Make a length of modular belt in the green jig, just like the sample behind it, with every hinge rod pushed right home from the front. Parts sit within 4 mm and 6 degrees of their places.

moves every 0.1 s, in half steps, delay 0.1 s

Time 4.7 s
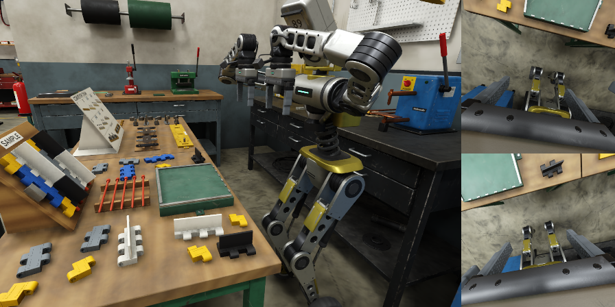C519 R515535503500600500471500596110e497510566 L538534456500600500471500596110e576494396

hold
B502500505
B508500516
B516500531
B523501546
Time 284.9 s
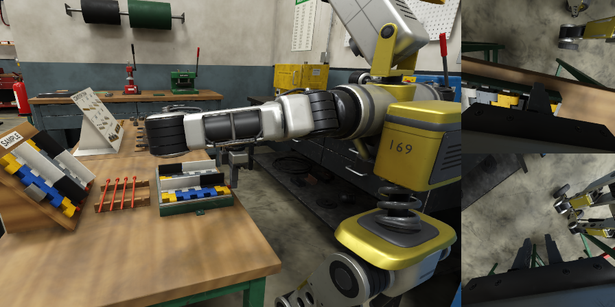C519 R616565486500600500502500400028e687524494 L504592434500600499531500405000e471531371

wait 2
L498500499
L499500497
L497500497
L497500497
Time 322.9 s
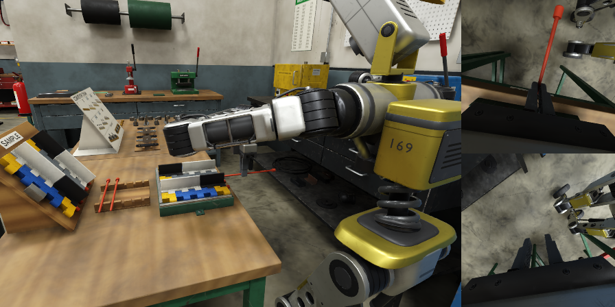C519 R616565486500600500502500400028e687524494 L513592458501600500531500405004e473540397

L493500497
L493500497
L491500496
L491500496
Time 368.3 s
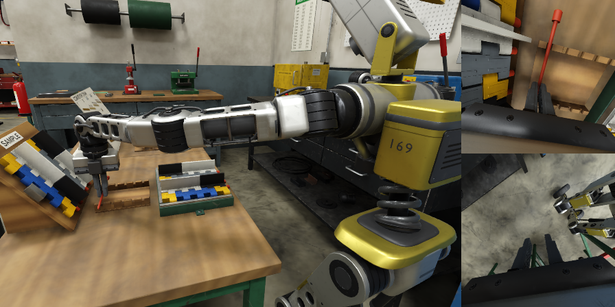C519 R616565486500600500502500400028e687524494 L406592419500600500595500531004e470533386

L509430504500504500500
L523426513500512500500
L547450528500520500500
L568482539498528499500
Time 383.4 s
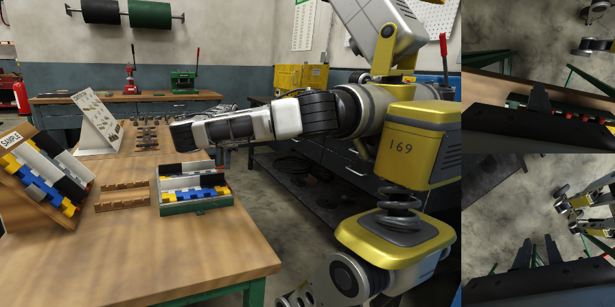C519 R616565486500600500502500400028e687524494 L498593474500600500531500405000e475541406

L488500497
L491500496
L491500496
L489500495
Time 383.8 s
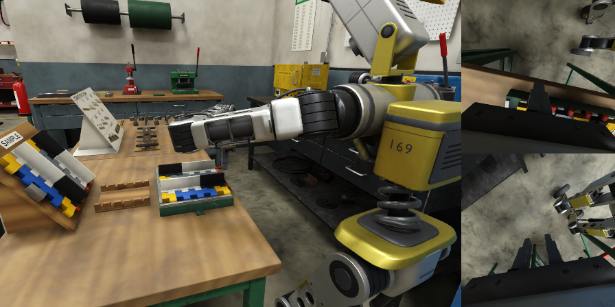C519 R616565486500600500502500400028e687524494 L496593473500600500531500405000e474540404

L489500495
L490500498
L488500497
L488500497
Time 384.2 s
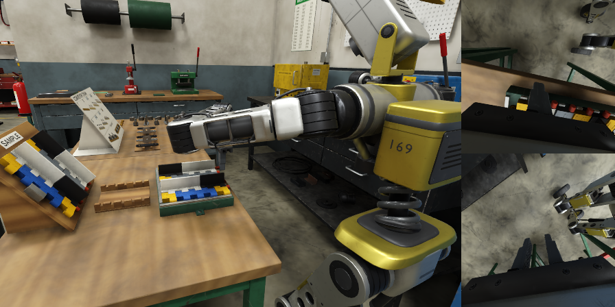C519 R616565486500600500502500400028e687524494 L493593472500600500531500405000e474540403

L492500499
L496500498
hold
hold
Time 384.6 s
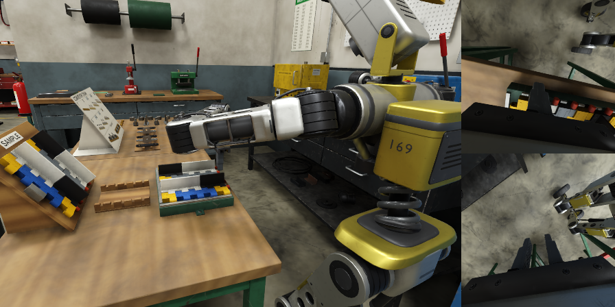C519 R616565486500600500502500400028e687524494 L492593472500600500531500405000e473540402

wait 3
L498498499
hold
L496498498
L496500498
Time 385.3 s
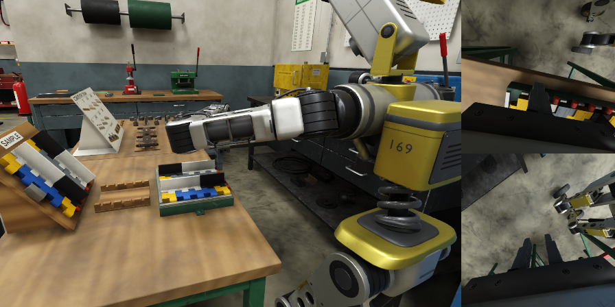C519 R616565486500600500502500400028e687524494 L491593472500600500531500405000e473540402

L496500498
L496500498
L495500498
hold
L493500497500500500500
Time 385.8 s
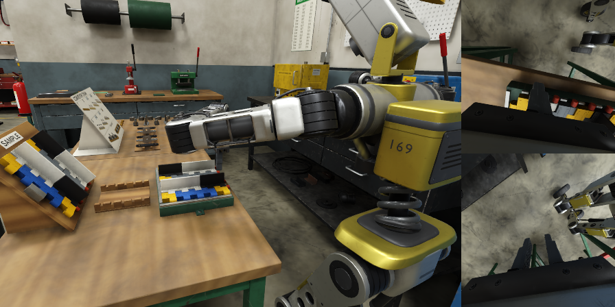C519 R616565486500600500502500400028e687524494 L491593471500600500531500405000e473540401

hold
L491500496
L489500495
hold
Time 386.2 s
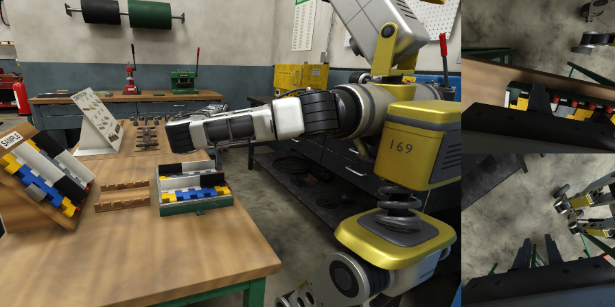C519 R616565486500600500502500400028e687524494 L491593471501600500530500405000e473540401

L486500496
hold
L498500499500500500500
L498500499499500502500
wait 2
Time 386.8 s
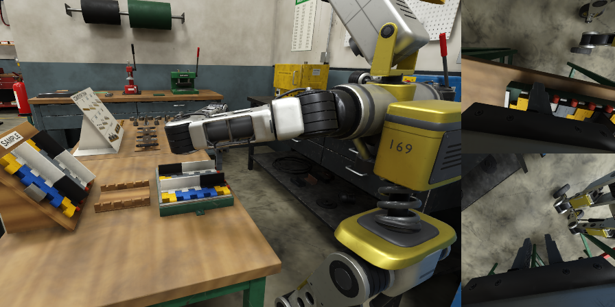C519 R616565486500600500502500400028e686524494 L491593471501600500530500405000e473540401

hold
hold
L504494502501498503500
L512486503
L522474505
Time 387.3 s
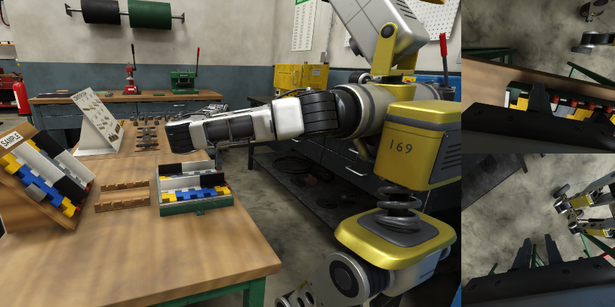C519 R616565486500600500502500400028e687524494 L491592471500600500531500405000e473539402

L526464505
L534452493
L540444481498500499540
L540444470498500499540
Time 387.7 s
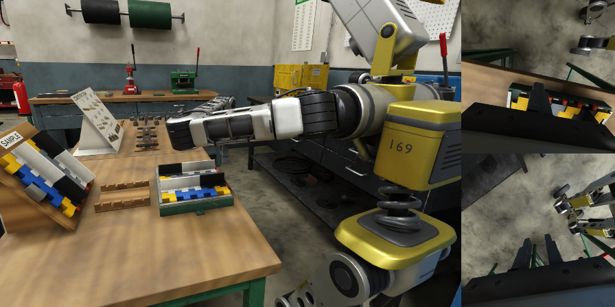C519 R616565486500600500502500400028e687524494 L497584471500600501531501405000e473538403

L539452467500500500540
L533460471500500500540
L526466477498500499540
L518474484498500499533
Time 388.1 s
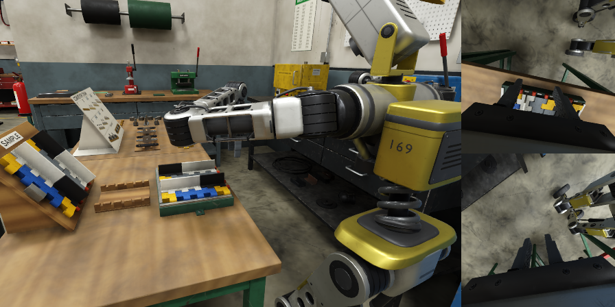C519 R616565486500600500502500400028e687524494 L505573465500600501531501405077e472534402

L511484490
L504500495
L500512500
L500514500
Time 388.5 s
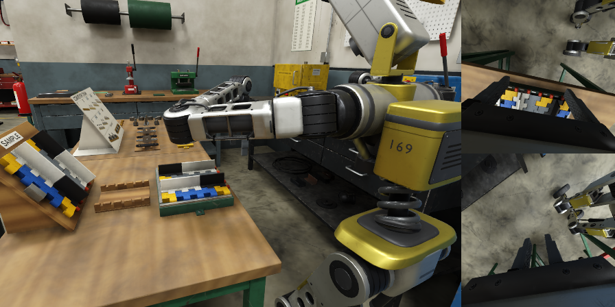C519 R616565486500600500502500400028e687524494 L508570462500600500531500405110e472533402

L498510499
L498508499
hold
hold
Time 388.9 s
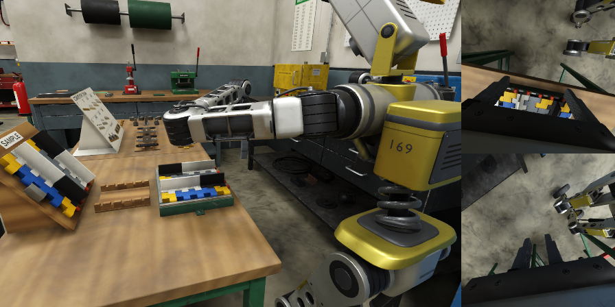C519 R616565486500600500502500400028e687524494 L508572462500600500531500405110e472534402

hold
hold
hold
hold
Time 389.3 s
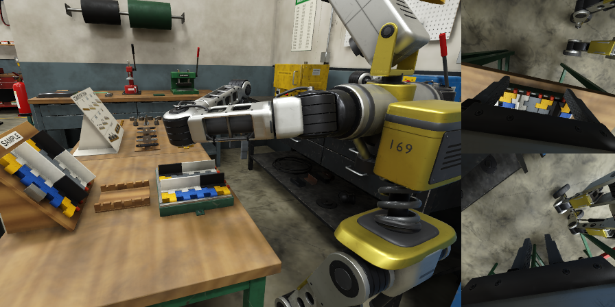C519 R616565486500600500502500400028e687524494 L508573462500600500531500405110e472534402

hold
hold
hold
hold
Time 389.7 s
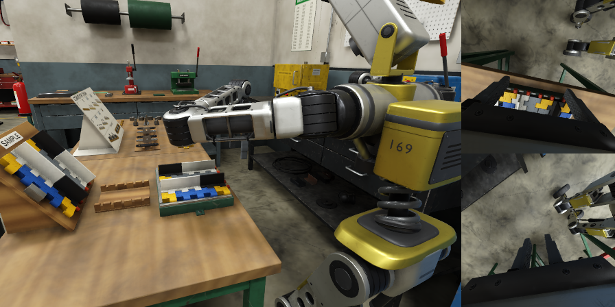C519 R616565486500600500502500400028e687524494 L508572462500600500531500405110e472534402

done
